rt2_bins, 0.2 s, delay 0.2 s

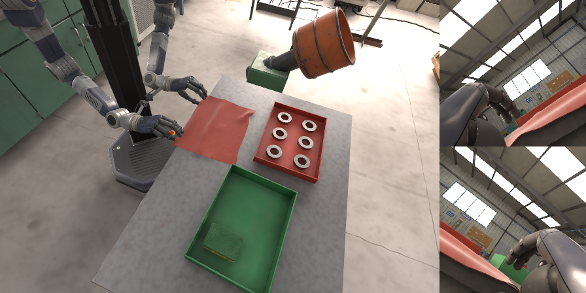R 424 116 860, 62 63 -47, 33 33 88, 38, tips 15 20 124, 24 73 125, 6 74 125, -10 40 66, -22 40 59. L 275 265 860, 63 62 -47, -33 -33 -88, 38, tips 15 -20 124, 23 -73 126, 7 -74 125, -10 -40 66, -22 -40 59. Camera 924 19 1511, -50 28 -82, 40 92 7

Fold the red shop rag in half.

0 128 128 128 128 128 128 154 128 128 128 128 128 128 128 128 128 128 128 128 128 128 128 128 128 128 128 128 128 153 128 128 128 128 128 128 128 128 128 128 128 128 128 128 128
